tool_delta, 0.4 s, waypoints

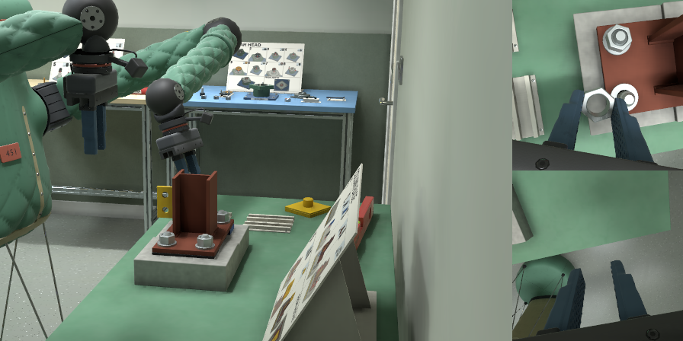R -263 267 1221, 0 100 0, -15 0 -99, 28. L -139 455 1679, 32 93 -18, -49 0 -87, 29. Camera 602, 0 24 97, 100 -2 0

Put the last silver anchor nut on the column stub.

R500500500 L504539509501500497471
